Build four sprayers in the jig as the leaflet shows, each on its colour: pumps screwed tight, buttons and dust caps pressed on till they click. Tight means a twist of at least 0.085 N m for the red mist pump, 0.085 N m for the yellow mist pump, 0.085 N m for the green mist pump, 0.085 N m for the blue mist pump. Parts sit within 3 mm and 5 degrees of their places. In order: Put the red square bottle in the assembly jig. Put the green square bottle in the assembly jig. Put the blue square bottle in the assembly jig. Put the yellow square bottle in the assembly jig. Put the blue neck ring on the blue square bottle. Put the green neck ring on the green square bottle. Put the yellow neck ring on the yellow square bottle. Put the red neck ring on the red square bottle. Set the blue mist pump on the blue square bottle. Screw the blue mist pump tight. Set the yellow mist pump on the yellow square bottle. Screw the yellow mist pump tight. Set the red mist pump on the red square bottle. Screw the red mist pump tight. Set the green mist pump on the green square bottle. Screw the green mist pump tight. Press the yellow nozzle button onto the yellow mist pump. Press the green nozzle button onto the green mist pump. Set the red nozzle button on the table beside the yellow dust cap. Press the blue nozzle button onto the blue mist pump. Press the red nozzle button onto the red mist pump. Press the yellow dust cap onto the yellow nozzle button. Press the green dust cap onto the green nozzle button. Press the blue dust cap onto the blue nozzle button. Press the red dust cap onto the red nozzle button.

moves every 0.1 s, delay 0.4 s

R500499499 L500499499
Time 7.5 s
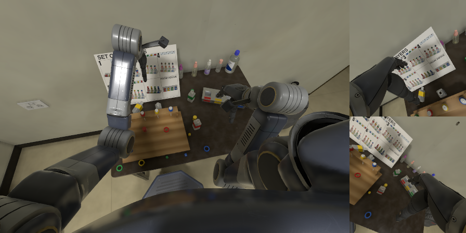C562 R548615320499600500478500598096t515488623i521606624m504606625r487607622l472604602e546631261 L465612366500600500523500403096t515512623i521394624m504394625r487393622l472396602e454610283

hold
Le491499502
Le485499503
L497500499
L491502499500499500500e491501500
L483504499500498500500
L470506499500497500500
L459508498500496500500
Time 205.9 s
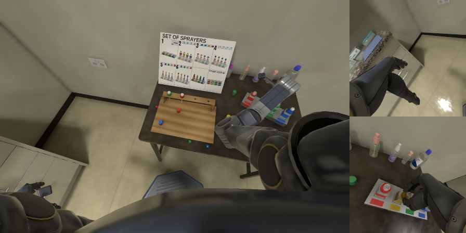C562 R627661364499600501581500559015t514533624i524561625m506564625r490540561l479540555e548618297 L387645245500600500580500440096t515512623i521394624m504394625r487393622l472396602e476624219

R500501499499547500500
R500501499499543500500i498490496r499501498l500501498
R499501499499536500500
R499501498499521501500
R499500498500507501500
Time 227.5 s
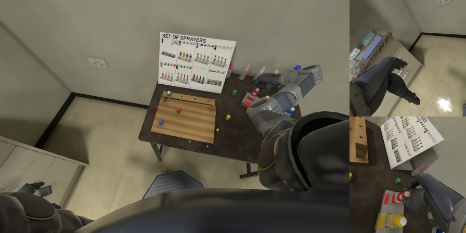C562 R614657374497600503440496580015t515532624i523563625m507562625r490543556l478542551e575605305 L387645244500600500580500440096t515512623i521394624m504394625r487393622l472396602e475624219

R499504498
R499503499
hold
R499499499
hold
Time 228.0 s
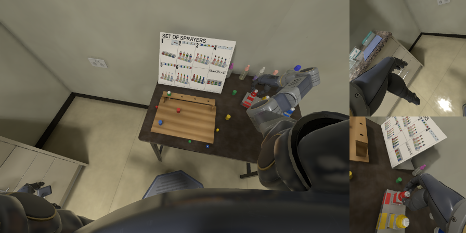C562 R614660374497600503440496580015t515532624i523563625m507562625r490543556l478542551e576605305 L387645244500600500580500440096t515512623i521394624m504394625r487393622l472396602e475624219

hold
hold
hold
hold
R499500499500519500500
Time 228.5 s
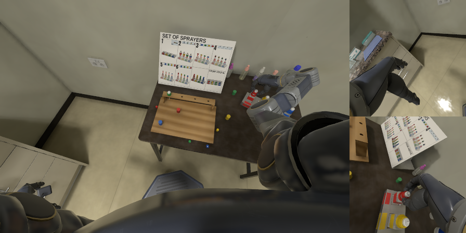C562 R614660374497600503440496580015t515532624i523563625m507562625r490543556l478542551e576605305 L387645245500600500580500440096t515512623i521394624m504394625r487393622l472396602e475624219

R498500498500537500500
R497500497500545500500
R497500498500548500500t504519493m499492497
R497501499500549500500
R498501499500548500500e463512487
R499501499500547500500
R498501499500546500500
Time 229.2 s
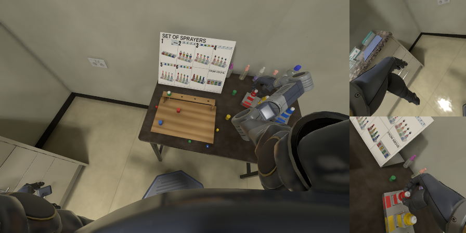C562 R614660374499600504490496599015t515532624i523562625m507562625r490543556l478542551e558617298 L387645245500600500580500440096t515512623i521394624m504394625r487393622l472396602e476624219

R498501499500545499500
R498501500499544499500
R498501500499545500500
R498501500500547500500
R498501501500547500500t502518494i498489496
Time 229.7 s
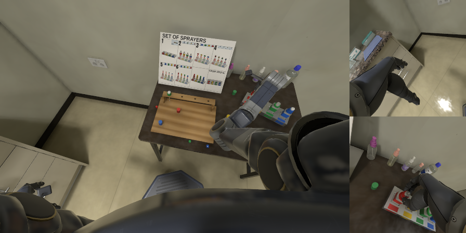C562 R613660373502600504572496570014t516533624i524563625m506562625r490543556l478542551e542619295 L387645245500600500580500440096t515512623i521394624m504394625r487393622l472396602e476624219

R498501501499545500500
R499501500499540500500
R500500499499523500500
hold
R499500499500501501500
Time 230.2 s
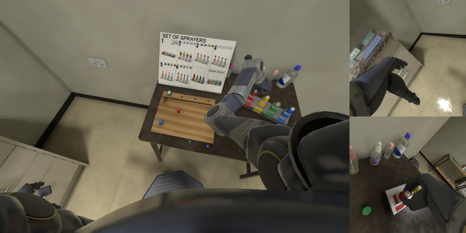C562 R613660374504600501599496491014t516533624i524564625m506562625r490543556l478542551e543607311 L387645245500600500580500440096t515512623i521394624m504394625r487393622l472396602e476624219

hold
Rt502513496i499492498m500494498
R499500499500500500500t500504499i500498499m500498499
Rt500499500i500501500m500501500
R499501499500499500500t500498500i500502500m500502500
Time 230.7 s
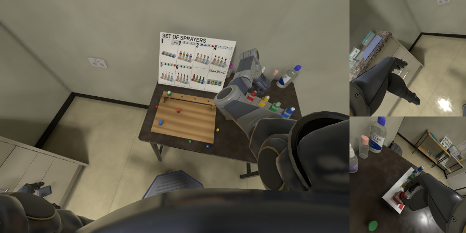C562 R613660374504600499593496463015t515533624i523563625m506562625r490543556l478542551e548601315 L387645244500600500580500440096t515512623i521394624m504394625r487393622l472396602e476624219

R500501498500495500500t500497500i499503500m500503500
R500501498500480501500t500495500i500504500m500505500r500500501
R499499498500465501500t500493500i500506500m500506500r500499502l500500503
R500498498501457501500r500498506l501498505
R501497498501454501500i500501500r500499504l500499503
R502498498500454500500r500499506l501498505
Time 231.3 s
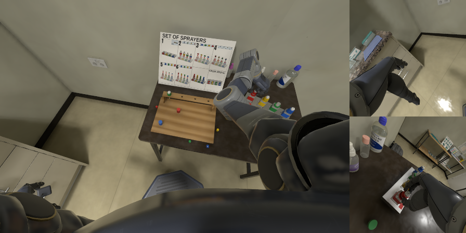C562 R613660374504600499595496470021t515530624i524566625m506565625r490543556l478542551e545605312 L387645244500600500580500440096t515512623i521394624m504394625r487393622l472396602e475624219

R501499499500455500500r500499505
R501499500500456500500
R502498500500456501500r500500502l500500502e527509487
R501499499500454501500r500500501l500500501e535506490
R500501498500452501500
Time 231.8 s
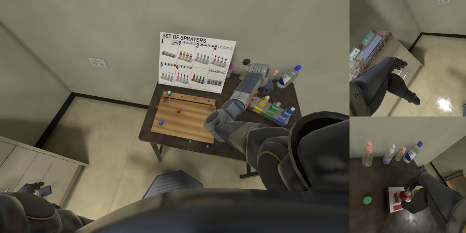C562 R613660373502600501586498550031t515524624i524570625m506570625r490541562l479540557e542618298 L387645244500600500580500440096t515512623i521394624m504394625r487393622l472396602e476624219

R501501499500451501500
R501499500499450501500
R500498500499456501500t500505501i500496501m500495501
R500498499500475501500t500511501i500490501m500489501
Rt500506500i500494500m500495500
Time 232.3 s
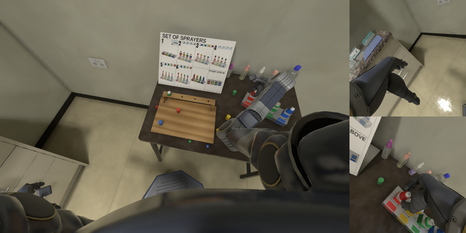C562 R613660374500600501516499599031t515524624i524570625m506570625r490540566l479539559e558618296 L387645245500600500580500440096t515512623i521394624m504394625r487393622l472396602e475624219

Rt500508498i499496499m500496499r500500499
R499499498500501500500t501515495i499493497m500493496r500500497l500500497
R500499499t502520493i499490497m500490496l501500497
R500499499500507500500t502518494r500500497
R499499499500526500500r500500497l501501498
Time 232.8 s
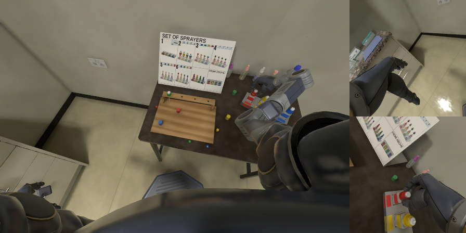C562 R613660374499600500466500594018t515530625i524563626m506564626r490540566l479539559e568613300 L387645244500600500580500440096t515512623i521394624m504394625r487393622l472396602e475624219

R498500499500543500500t502518494m499490496l501500498
R498499498500549500500t502520493i498490497m499489496r500500497l500500498
R499499498500549500500r500501497l500500498
R499499500500548500500i498491497m500490496l500500498e470503499
R499500500500548499500t503520493r500501497l500501498
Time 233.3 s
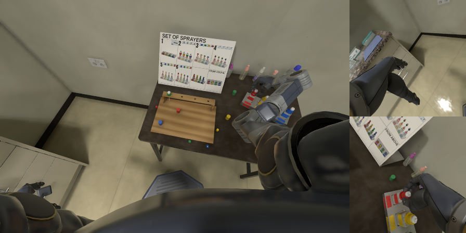C562 R613660374499600500493500600015t515532624i524562625m507563625r490540562l479540556e559618296 L387645244500600500580500440096t515512623i521394624m504394625r487393622l472396602e475624219

R499500500500548499500
R499500500499548500500
R499499500499548500500r500501499l500501499
R499499500499549500500
R498499500499548500500
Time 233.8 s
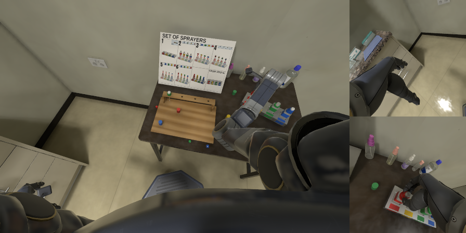C562 R613660374499600501576500565015t515532624i524561625m507562625r490541558l479540553e545619296 L387645245500600500580500440096t515512623i521394624m504394625r487393622l472396602e476624219

R498499500499545500500t503518495i498492498m499492497r500501499
R499498499499530499500t501507498i499497499m500496499
Rt500499500i500501500m500501500r500499500
Rt500498500i500502500m500502500r500499501
R499498499500498501500t500497500i500503500m500503500
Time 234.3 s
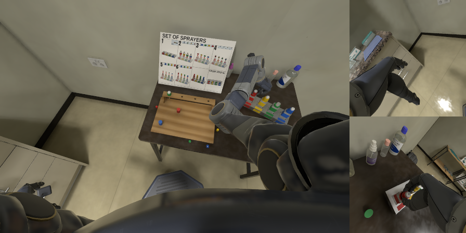C562 R613660374500600502598500480015t515532624i524561625m507562625r490542556l478541551e548605312 L387645244500600500580500440096t515512623i521394624m504394625r487393622l472396602e476624219

R499499499500483501500t500497500i500504500m500504500
R499500499500465500500t500494500i500506500m500506500r500500503l501498502
R500499498500455500500r500499504l501497503e481530469
R500498497500451500500r500499503l500498505
R501499497500451500500r500499505l500500504
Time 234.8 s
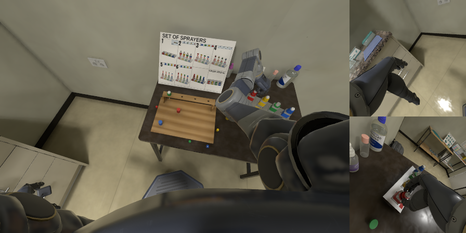C562 R613660374500600501595500467021t515529624i524564625m506565625r490541557l478541551e548605312 L387645244500600500580500440096t515512623i521394624m504394625r487393622l472396602e476624219

R502499499501452500500l500500503e511518476
R502499499501452500500r500500504e527517475
R501500499500451500500l500500502e540513476
R500501499500451501500r500500502e540504486
R500501498500451501500
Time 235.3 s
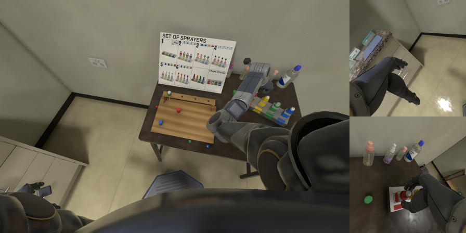C562 R613660374499600500586500551032t515524624i524570625m506570625r491540562l478539556e545619297 L387645244500600500580500440096t515512623i521394624m504394625r487393622l472396602e476624219

R500500499501451501500l501500501
R500500499501451501500
R500499498500462501500t500509500i500492500m500492500
R500498498500482501500t500503500i500499500m500499500
Rt501509498i499496499m500496499r499501499l500500499
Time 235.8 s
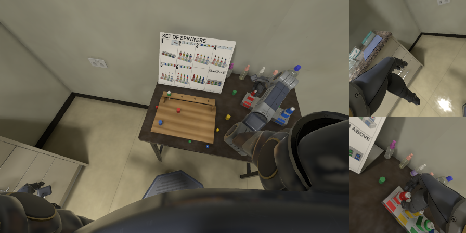C562 R613660374500600500510500600032t515523624i524570625m506570625r491540566l478539559e564619293 L387645245500600500580500440096t515512623i521394624m504394625r487393622l472396602e475624219

Rt500504500i500495500m500495500r499500500l500500501
Ri500496500m500496500
R500500499500501500500t500496501i500497501m500499501r500500501l500500501
Rt500502500i500499500m500499500
Rt501511497i499495499m500495498r500501498l500500498
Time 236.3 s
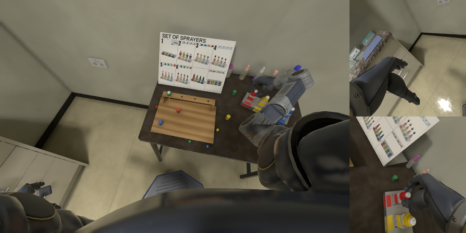C562 R613660374499600500467500594021t515530624i523566625m506567625r490540565l479539559e571614296 L387645244500600500580500440096t515512623i521394624m504394625r487393622l472396602e475624219

Rt502519494i499492497m499491496r500500497
Rt502521492i498490496m499490495l501500497
Rt502519493m499490496r500500497l501501497
Rt501519493i498489496m500489496r500500497
R499499499500512500500t501513497i499492498m500492498l501500498
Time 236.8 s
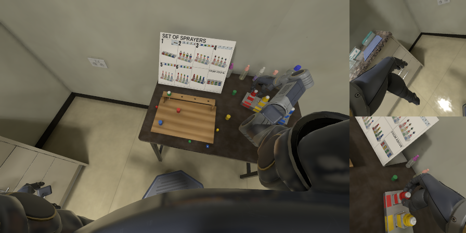C562 R613660374499600500467500595017t515531624i524562626m507563625r490540565l479539559e571614296 L387645245500600500580500440096t515512623i521394624m504394625r487393622l472396602e475624219

R499499499500532500500t501513496r500500497l500500498
R498499499500544500500t501514496m500492497l500500498
R498499499500547500500t502518494i499492497m500492496r500501497l500500498
R498499499500548500500t502521493i499491497m500490496r500501497l500501498
R499499499500548499500l500501498
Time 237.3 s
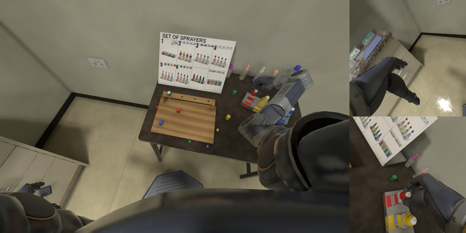C562 R613660374499600500481500598015t515532624i523561625m506562625r490540561l479540555e566618293 L387645244500600500580500440096t515512623i521394624m504394625r487393622l472396602e475624219

R500499499500547499500r500501498
R499499499500547500500i498491497r500501499l500501499
R499499499499548500500
R499499500499549500500
R499499500499549500500t503520493r499501499
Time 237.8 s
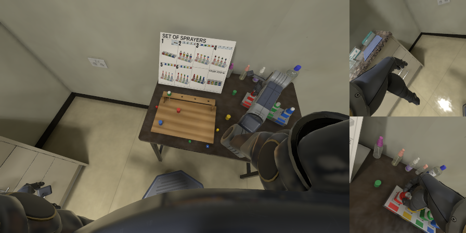C562 R613660374499600501565500576015t514532624i524560625m506563625r490541557l478541552e553622290 L387645245500600500580500440096t515512623i521394624m504394625r487393622l472396602e476624219

R499499500499549500500
R499499500499544499500t502515495i499493498m500492497
R499498499499525499500t501504499i500498499m500498499r501500500
Rt500499500i500501500m500501500
Rt500498500i500502500m500502500
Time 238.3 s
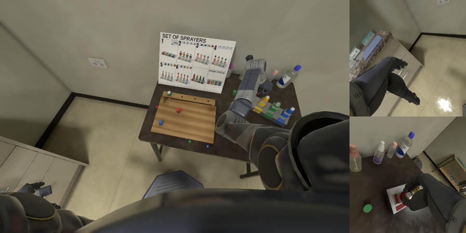C562 R613660374500600502600500494015t514532624i524560625m506563625r490542556l478542551e552611306 L387645244500600500580500440096t515512623i521394624m504394625r487393622l472396602e476624219

R500499499500495501500t500497500i500504500m500503500
R500500499500478501500t500496500i500505500m500504500r500499501
R500500499500461500500t501494500i499507500m500506500r499499502l500500503
R499499498500453500500m500504500r499498506l500499504
R500498498500451500500r500499505l501497504
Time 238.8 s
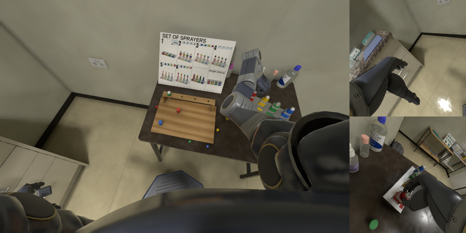C562 R613660374501600501593499464019t514529624i524562625m506565625r491542556l478542551e554606311 L387645244500600500580500440096t515512623i521394624m504394625r487393622l472396602e476624219

R500499498500451500500l501498505
R501499499501452500500r500500502l500500503
R502499500501452500500r500500502l500500503e521509480
R501500500501451500500e534505482
R500501498500451501500r500500502
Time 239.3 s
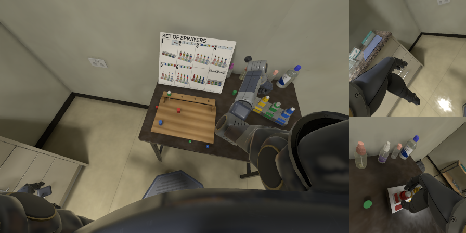C562 R613660374499600500592500540031t515523624i523570625m506570625r490540561l478540555e551621294 L387645244500600500580500440096t515512623i521394624m504394625r487393622l472396602e476624219

R501500497500452501500r500500502
R501499499501451501500
R500499500501452501500t500503500i500499500m500497500r500500502l500500501
R500498499501468501500t500511500i500490500m500489500
R500498498500488501500t500504499i500499500m500498499r499500500
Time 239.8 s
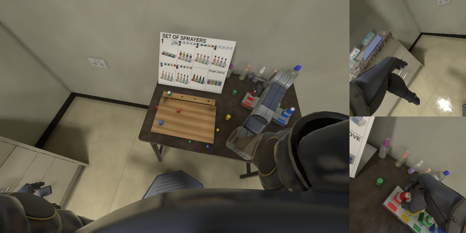C562 R613661374500600499523501597032t515523624i523570625m506570625r490540564l478539559e565621288 L387645245500600500580500440096t515512623i521394624m504394625r487393622l472396602e475624219

Rt500501500i500499500m500498500
Rt500499500i500495500m500499500
R500499499500501500500t500498500i500496500m500501500
R500499499500502500500t500499500i500495500m500501500
R500500499500518500500t500504499m500497499
